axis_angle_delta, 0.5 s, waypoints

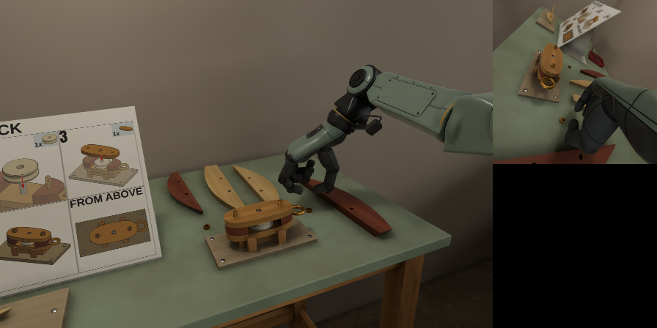R 549 -433 39, 0 0 -100, 97 26 0, 9, tips 23 36 129, 24 77 130, 8 53 90, -13 49 80. Base. Camera 416 232 378, 36 -86 -36, -93 -36 -6

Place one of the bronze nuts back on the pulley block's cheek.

position: -0.1 0.9 -4.1; rotation: -0.10 0.05 -0.99 0.5; gripper: 0.9; thumb: 0.0 0.0 -0.1; index: 0.0 0.0 0.0; middle: 0.0 0.0 0.0; ring: 0.0 0.0 0.0
base: 0.0 0.0 0.0
